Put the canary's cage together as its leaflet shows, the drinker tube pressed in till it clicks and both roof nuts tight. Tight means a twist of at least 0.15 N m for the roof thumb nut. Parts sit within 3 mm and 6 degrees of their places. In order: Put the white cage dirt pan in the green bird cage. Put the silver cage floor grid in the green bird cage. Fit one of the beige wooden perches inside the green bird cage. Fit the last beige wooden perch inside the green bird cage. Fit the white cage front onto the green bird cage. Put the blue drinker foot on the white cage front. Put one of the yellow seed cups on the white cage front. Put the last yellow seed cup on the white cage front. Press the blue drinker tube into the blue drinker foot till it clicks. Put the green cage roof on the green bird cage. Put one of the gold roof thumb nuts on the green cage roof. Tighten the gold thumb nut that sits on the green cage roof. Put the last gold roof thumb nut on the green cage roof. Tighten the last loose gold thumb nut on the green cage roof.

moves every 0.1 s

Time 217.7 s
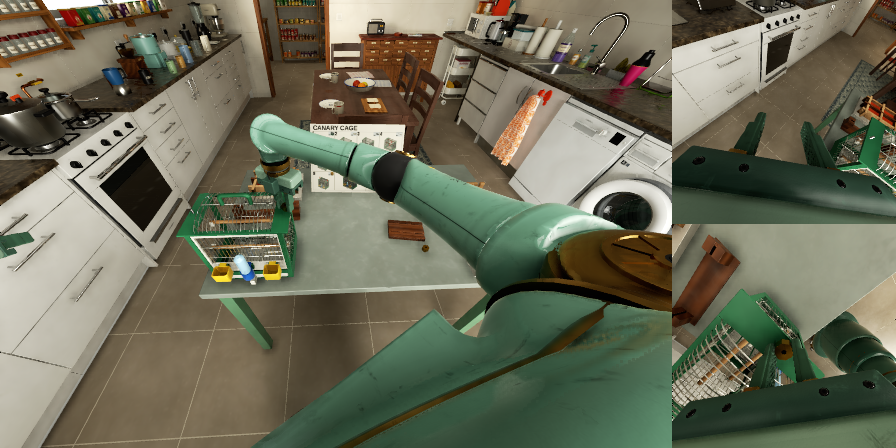C547 R461612372499600500589500455022e525561339 L347582316456557569585500553049e367545206 E467547

R501499500500558500500
R501499500500558500500
R501499500500557500500
R501499500500557500500
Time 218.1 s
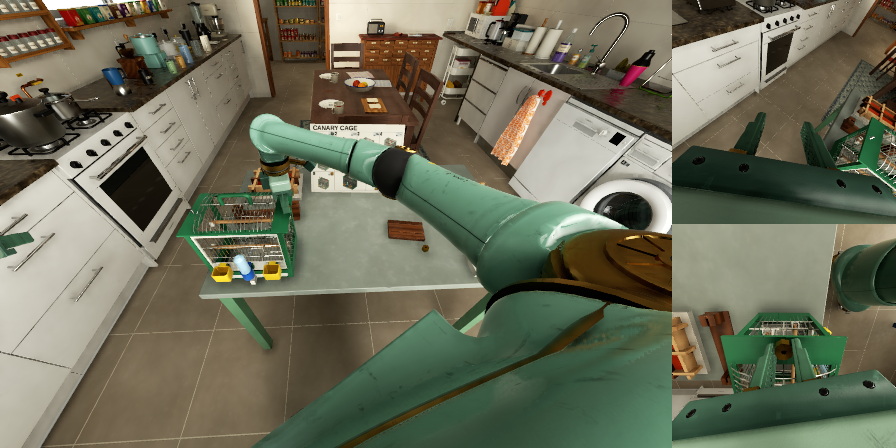C547 R461612372500600500517500401022e526559339 L347582316456557569584500553049e367545206 E467547

R501499500500557500500
R502499500500558500500
R502499500500558500500
R501499499500558500500
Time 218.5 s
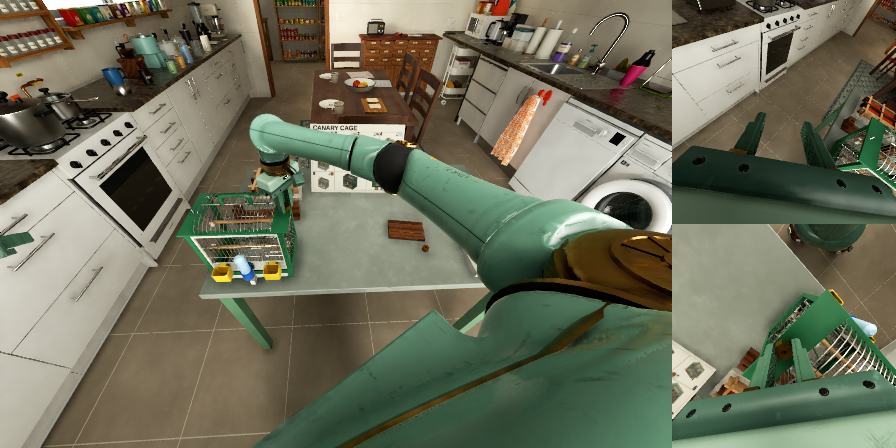C547 R461612372500600500439500421022e526557340 L347582316456557569584500553049e367545206 E467547

R501498499500558500500
R501498499500557500500e502490503
R501498499500557501500
R501498499500557500500
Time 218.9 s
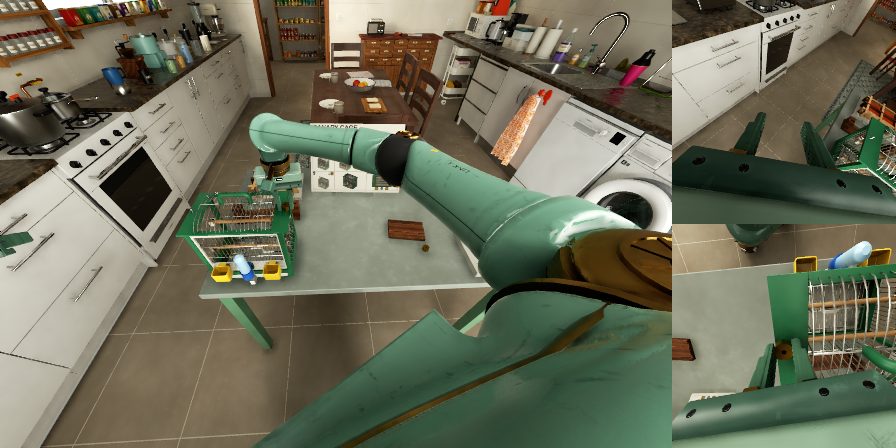C547 R461612372500600500400500492022e527553341 L347582316456557569584500553049e367545206 E467547

R501498499500557500500
R501498499500558501500
R501498499500557500500
R500498499500547500500
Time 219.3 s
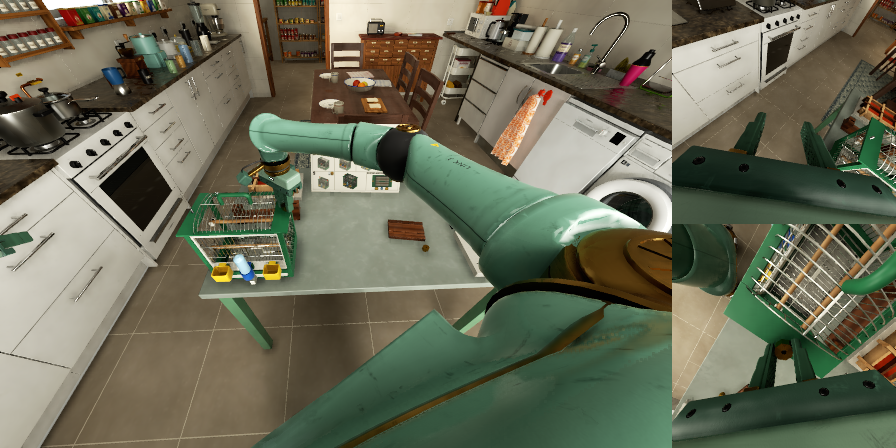C547 R461612372500600500426500567022e527550341 L347582316456557569584500553049e367545206 E467547

R500498499500535501500
R500498499500520501500
hold
hold
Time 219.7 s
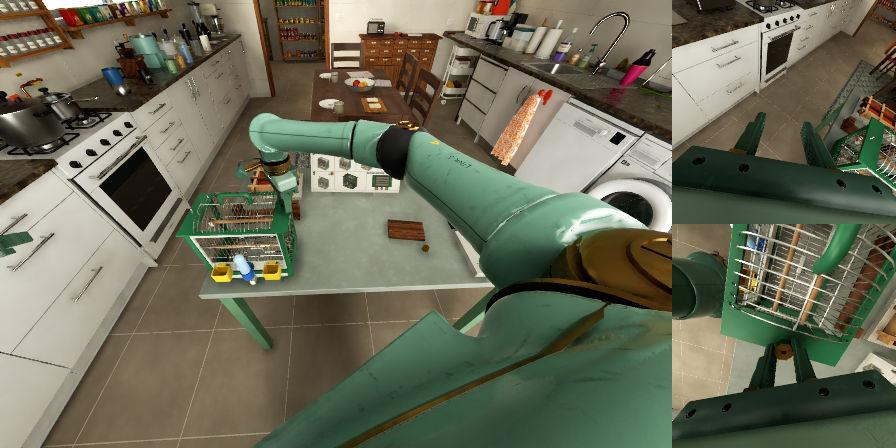C547 R461612372500600500444500583022e526549341 L347582316456557569584500553049e367545206 E467547

hold
hold
hold
R500497499
R499496499
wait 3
R500497499500500500514
R500497499500500500512
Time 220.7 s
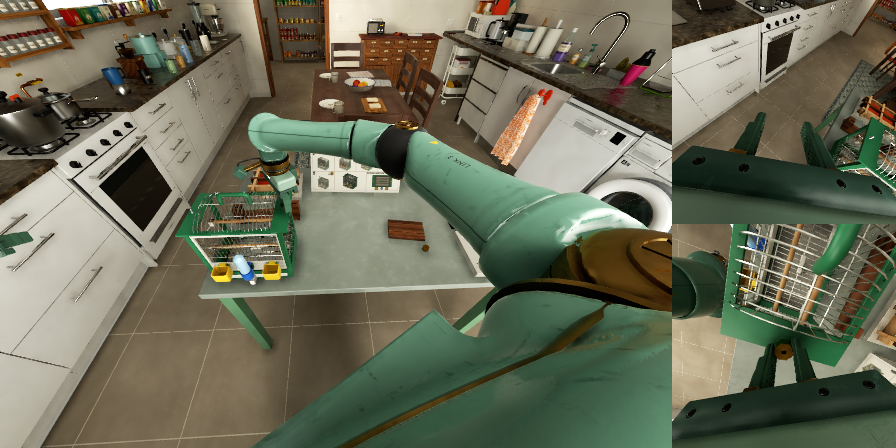C547 R461611372500600500444500583034e526549341 L347582316456557569584500553049e367545206 E467547

hold
hold
R501500500500491501500
R501500500500473500500
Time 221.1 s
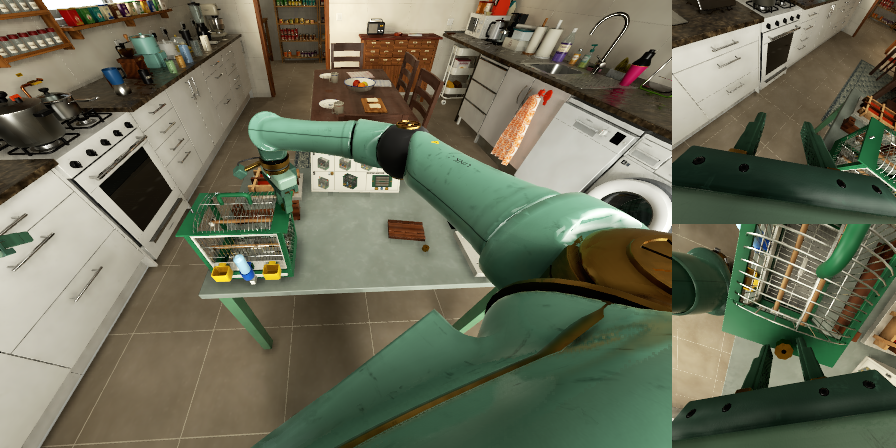C547 R461611372499600500436500577034e526549342 L347582316456557569585500553049e367545206 E467547

R501500499500457500500
R500500499500448500500
R500500500500444500500
R501500500500442500500
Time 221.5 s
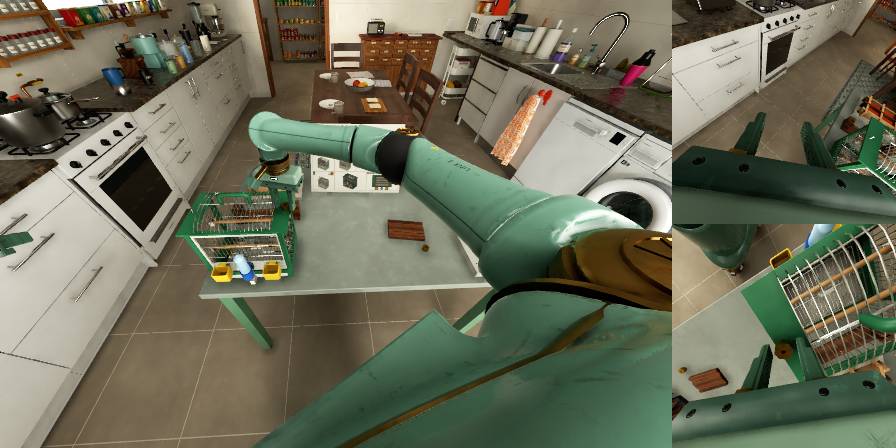C547 R461611372500600500401500513034e526552341 L347582316456557569585500553049e367545206 E467547

R500500499500442500500
R501500499500443500500
R500500499500443500500
R500499500500443500500
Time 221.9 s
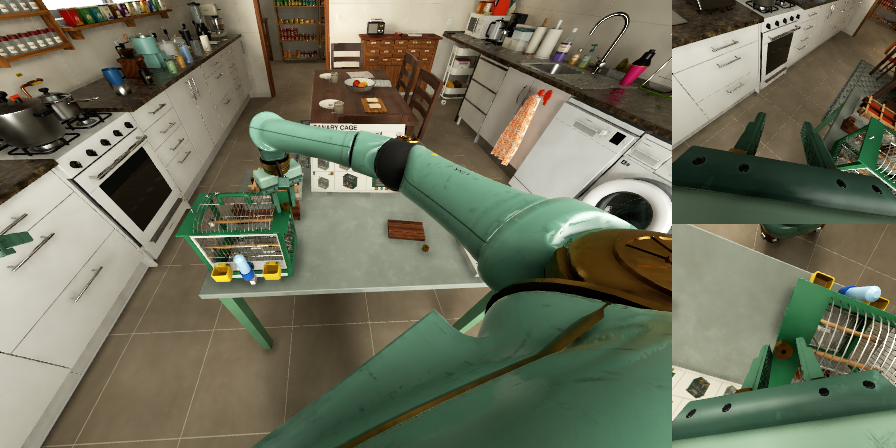C547 R461611372499600499424499435034e526555341 L347582316456557569585500553049e367545206 E467547

R500500500500442500500
R501500500500443500500
R501500499500443500500
R501500499500443500500
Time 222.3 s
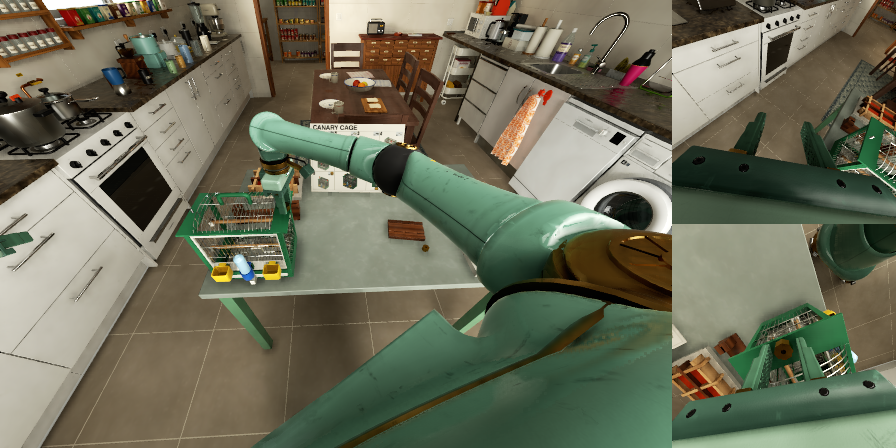C547 R461611372500600499496499400034e525557340 L347582316456557569584500553049e367545206 E467547

R500499499500442500500
R500499500500443500500
R500500500501443500500
R500500500501443500500
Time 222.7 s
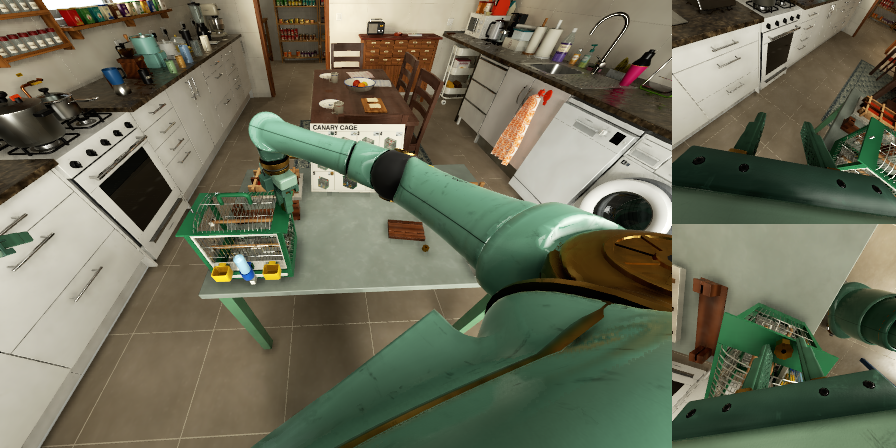C547 R461611372500600500571499429034e525560339 L347582316456557569584500553049e367545206 E467547

R500500499500442500500e500502499
R501500499500442500500
R501499500500443500500
R501500500500443500500
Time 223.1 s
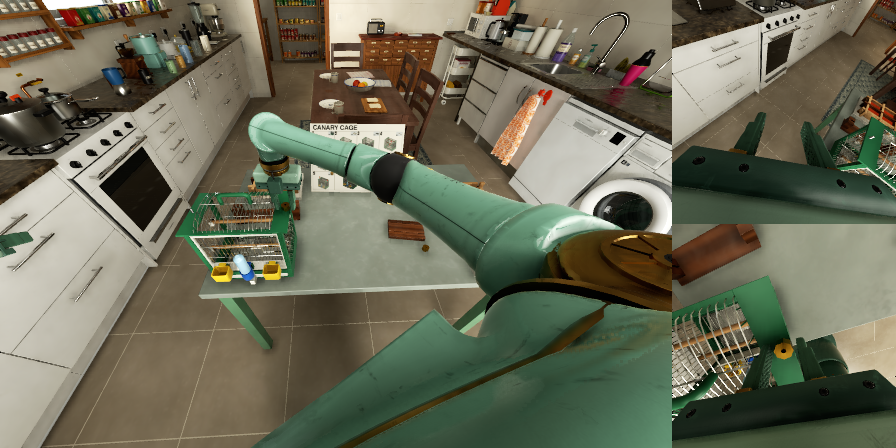C547 R461611372501600500600499505034e524561338 L347582316456557569585500553049e367545206 E467547

R500500500500443500500
R500500500500442500500
R500499500500442500500
R500499499499443500500
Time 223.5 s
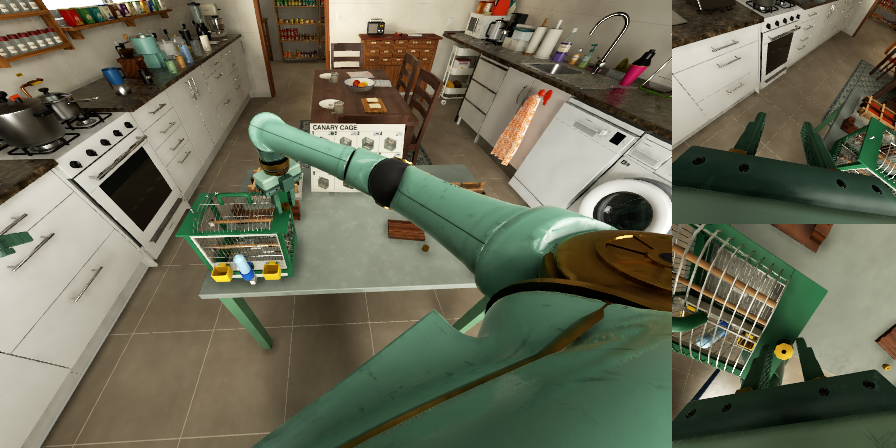C547 R461611372500600500564500577034e524563337 L347582316456557569584500553049e367545206 E467547

R500500499500449500500
R500500500500461501500
R501500500500476501500
R501499499500489500500
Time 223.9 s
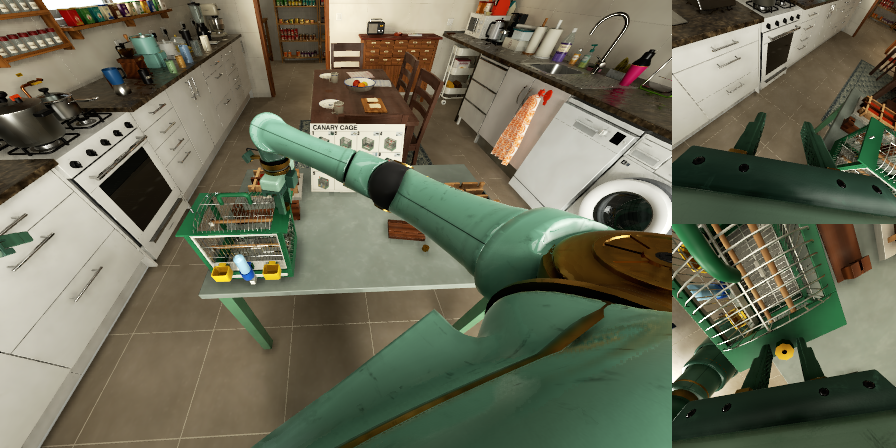C547 R461611372500600500522500598034e524565337 L347582316456557569585500553049e367545206 E467547

hold
hold
R500500500500501500466
hold
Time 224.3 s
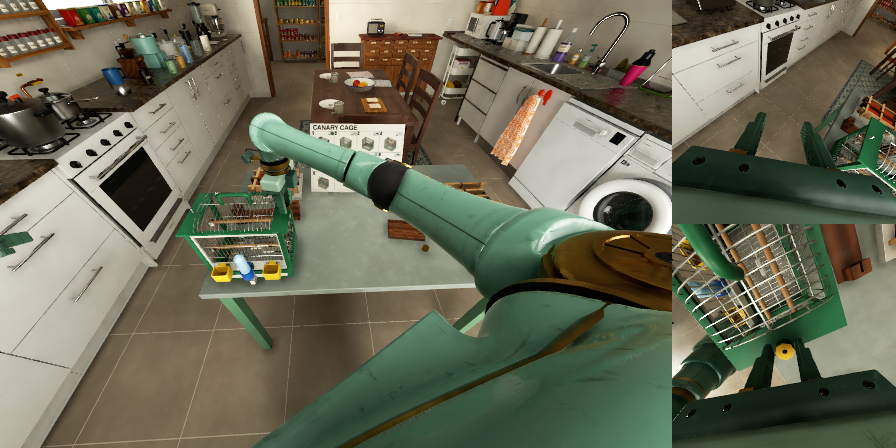C547 R461611372500600500519499598023e524565337 L347582316456557569584500553049e367545206 E467547

hold
hold
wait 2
R500499499500519500500
R500499499500539500500
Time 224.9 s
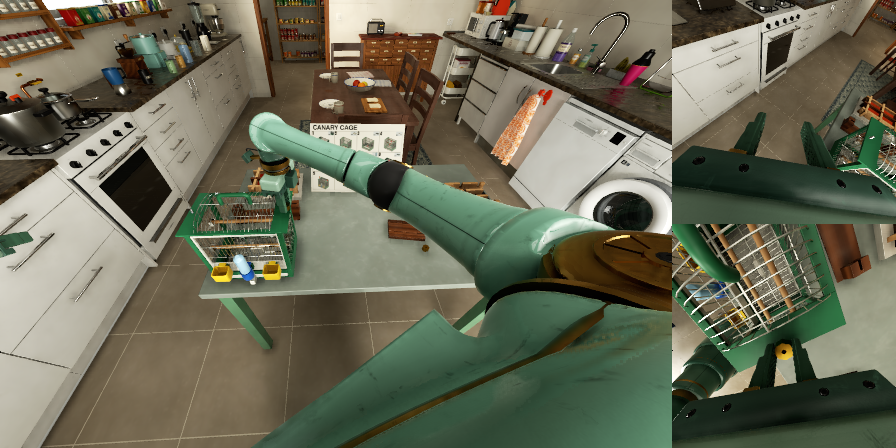C547 R461611372500600500528500596022e524564337 L347582316456557569584500553049e367545206 E467547

R500499499500549501500
R500499499500550501500
R500499499500550500500
R500499499500550500500
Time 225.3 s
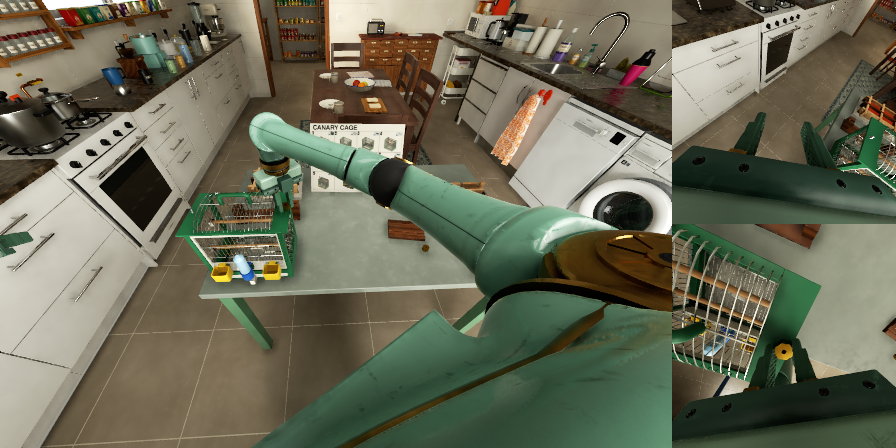C547 R461611372500600500584500554022e524563337 L347582316456557569585500553049e367545206 E467547

R500499499500550500500
R500499499500550500500
R500499499501550500500
R500499499501550500500
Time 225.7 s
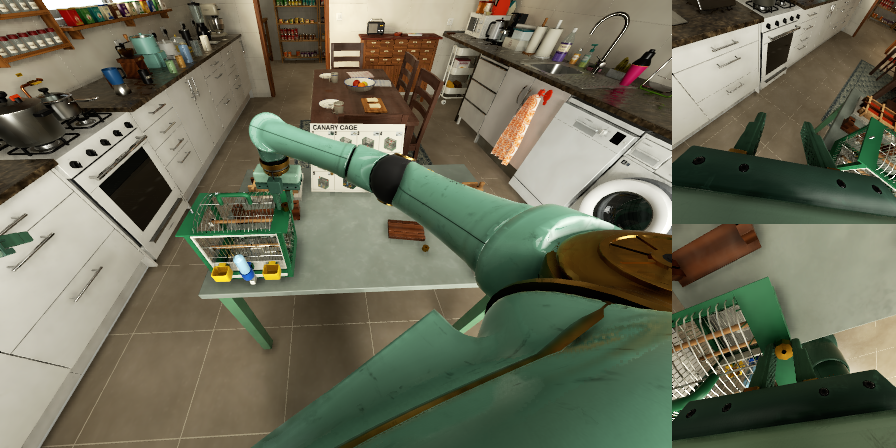C547 R461611372500600500600500494022e525561338 L347582316456557569584500553049e367545206 E467547

R500499499500550500500
R500499499500551500500
R500499499500551500500
R500499499501550500500
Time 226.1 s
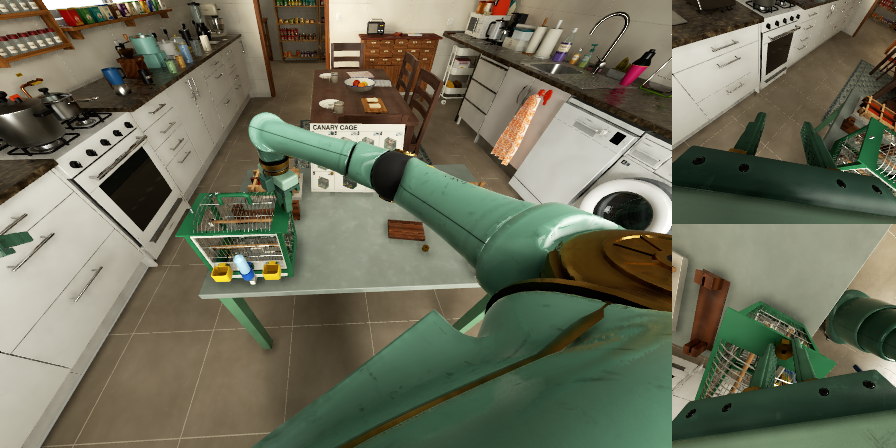C547 R461611372500600500563500423022e525560339 L347582316456557569584500553049e367545206 E467547

R500499499501550500500
R500499499500549501500
R500499499500545501500
R500499499501541501500
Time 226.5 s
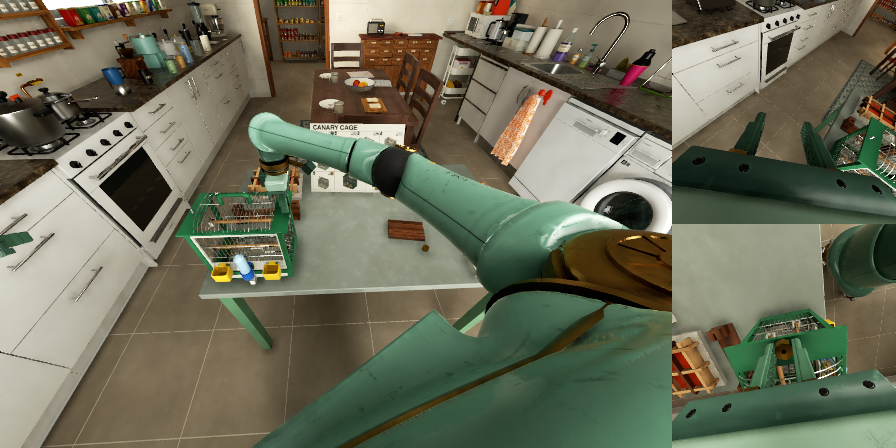C547 R461611372500600500499500400022e525558339 L347582316456557569584500553049e367545206 E467547

R500499499501535500500
R500499499500529500500
R500499499500526500500
R500499499500526500500
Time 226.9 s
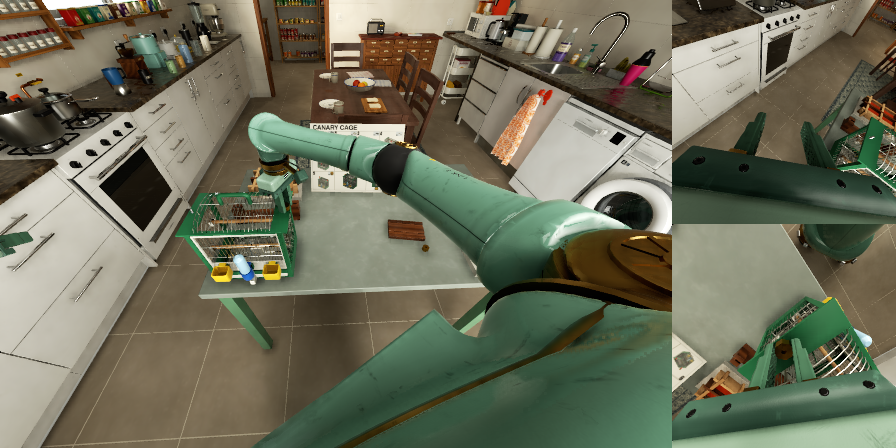C547 R461611372500600500455500411022e525557340 L347582316456557569584500553049e367545206 E467547

R500499499501527500500
R500498499501527500500e501492502
R500498499500526500500
R500498499500526500500
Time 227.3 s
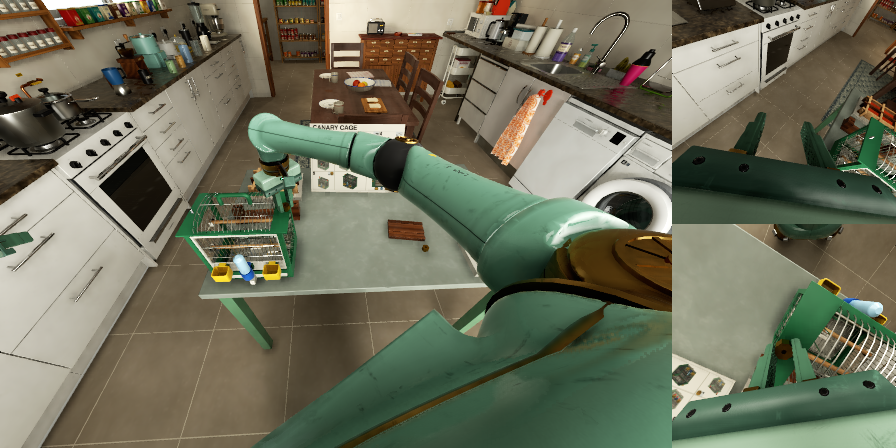C547 R461612372501600500425500434022e525555340 L347582316456557569584500553049e367545206 E467547

R500498499501526500500
R500498499501527500500
R500498499500527501500
R500498499500526501500
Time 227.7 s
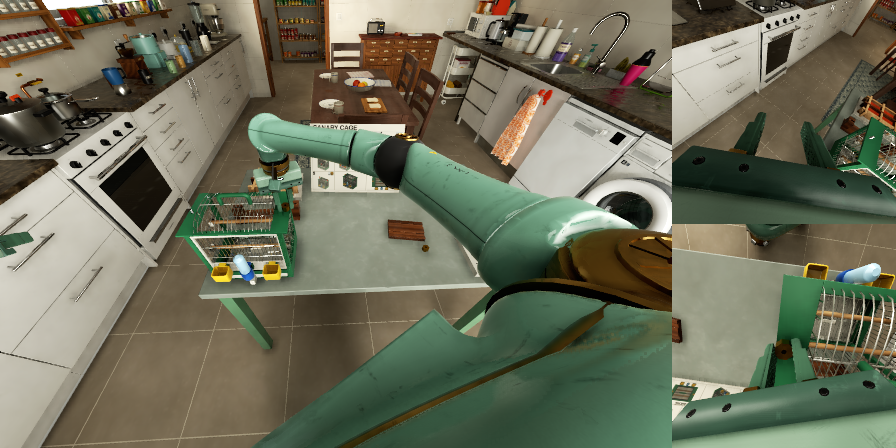C547 R461612372500600500406500466022e526554340 L347582316456557569584500553049e367545206 E467547

R500499499500496500500
hold
hold
hold
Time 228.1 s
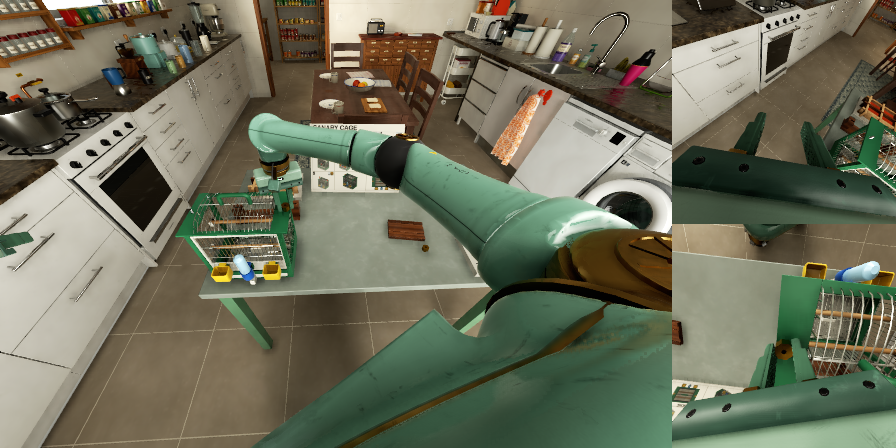C547 R461612372500600500407500464022e526554341 L347582316456557569585500553049e367545206 E467547

hold
R500499499500501500500
R500499499500503500500
R500499499500505500500
R500499499500505500500
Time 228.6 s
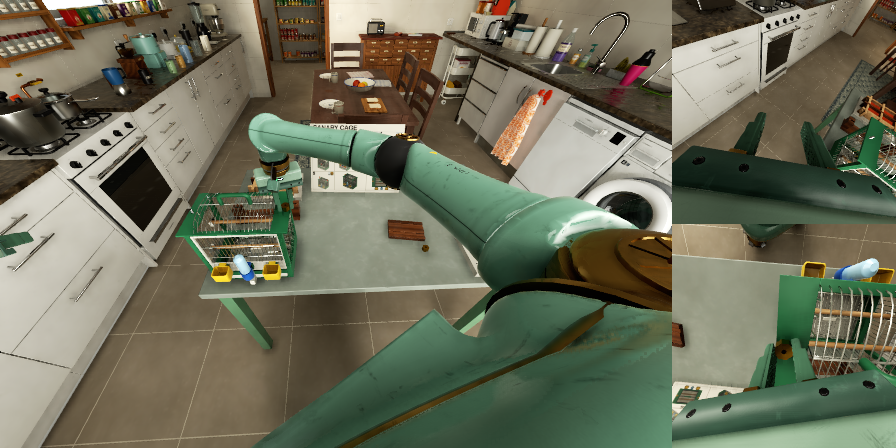C547 R461612372500600500406500466022e526554341 L347582316456557569584500553049e367545206 E467547

hold
R500499499500502500500
hold
hold
R500499499500501500518
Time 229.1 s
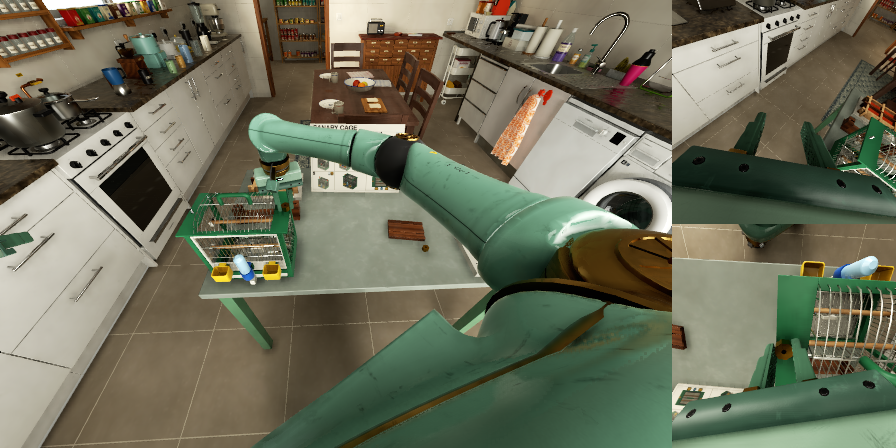C547 R461612372500600500405500469022e526554341 L347582316456557569584500553049e367545206 E467547

hold
hold
hold
R501494500
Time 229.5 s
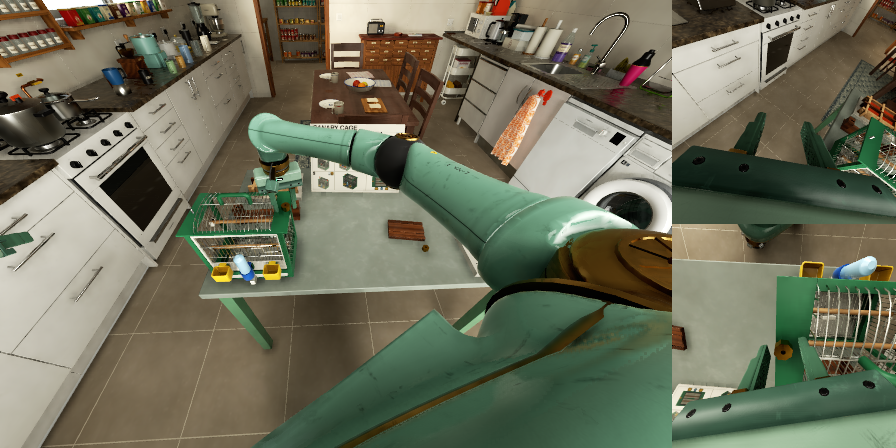C547 R461611372500600500405500469040e526554341 L347582316456557569584500553049e367545206 E467547

R501484500
R505472500500501500500
R511463500500502500500
R526462501500504500505
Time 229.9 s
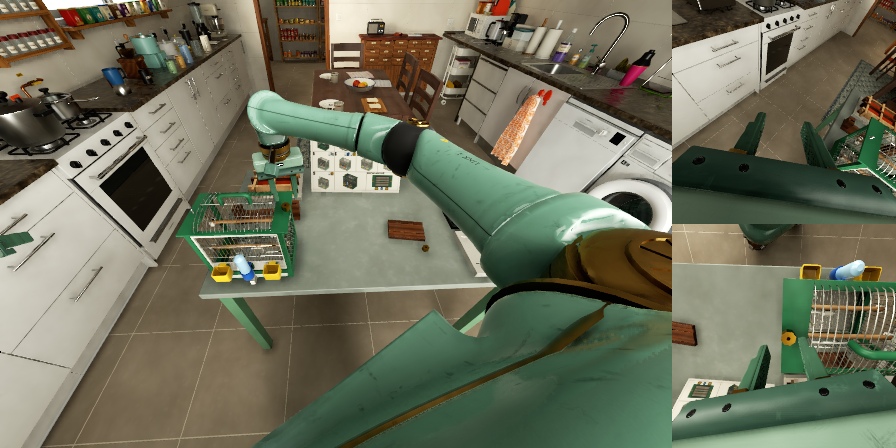C547 R463601372500600500404500471040e529549342 L347582316456557569585500553049e367545206 E467547

R545470503500506500500
R560482504500508500500
R567492504499510499500
R567501503499510499500
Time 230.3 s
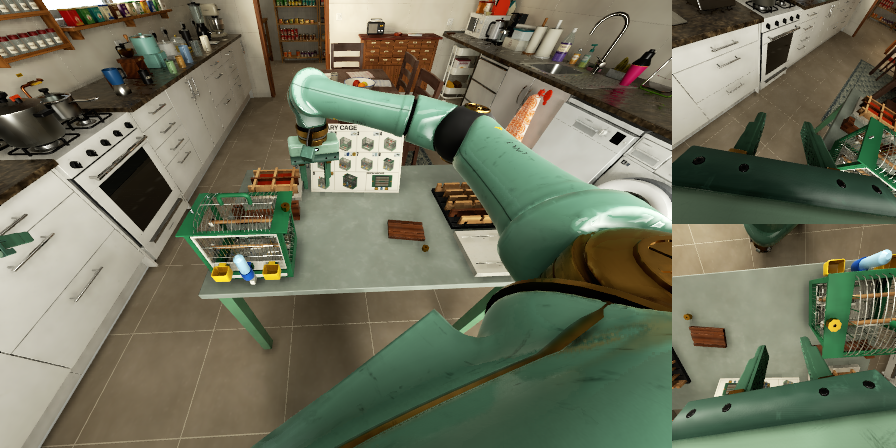C547 R488593373500600501401500483045e551544345 L346582316456557569585500553049e367545206 E467547

R566509503499510499500
R565516503499509500500
R565521503499509500500
R563524503499509500500
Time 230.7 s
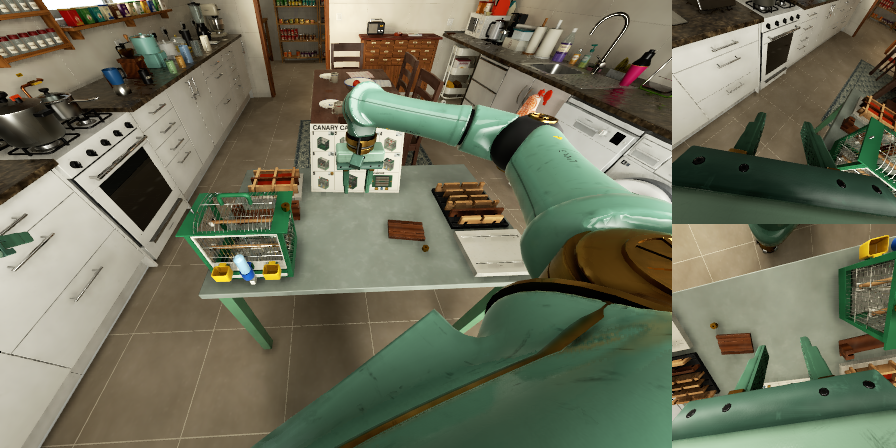C547 R514600375500600500400500496045e575545340 L347582316456557569585500553049e367545206 E467547

R562526503499509499500
R560528503500509499504
R558531503500508500500
R557534503500508500500
